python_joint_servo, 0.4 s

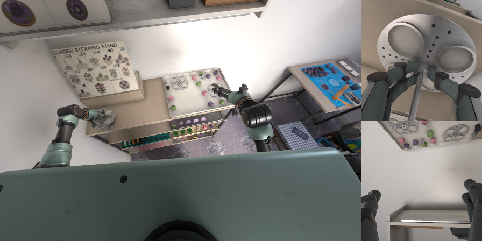R joints -18 19 140 3 -56 -73, 500 -269 1199, 91 0 -42, 0 100 0, 126, tips 0 -75 146, 12 74 147, -12 74 147. L joints 8 36 70 41 -60 -80, 531 508 933, 39 1 -92, -36 92 -15, 10, tips 0 16 145, 12 -12 145, -12 -10 145. Torso joints 918. Base. Camera 115 -3 1658, 43 -3 -90, -7 -100 0
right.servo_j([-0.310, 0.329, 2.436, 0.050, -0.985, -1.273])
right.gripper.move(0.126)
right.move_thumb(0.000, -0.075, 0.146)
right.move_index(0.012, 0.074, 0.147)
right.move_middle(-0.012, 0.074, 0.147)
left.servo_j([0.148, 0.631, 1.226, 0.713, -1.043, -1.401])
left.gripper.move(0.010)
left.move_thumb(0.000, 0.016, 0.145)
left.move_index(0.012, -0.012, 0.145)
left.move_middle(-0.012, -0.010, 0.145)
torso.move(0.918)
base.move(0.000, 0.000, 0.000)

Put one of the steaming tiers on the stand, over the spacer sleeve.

right.servo_j([-0.311, 0.331, 2.436, 0.050, -0.984, -1.272])
left.servo_j([0.153, 0.620, 1.207, 0.703, -1.032, -1.401])
left.gripper.move(0.000)
left.move_thumb(0.000, 0.009, 0.142)
left.move_index(0.012, -0.001, 0.141)
left.move_middle(-0.012, -0.009, 0.144)
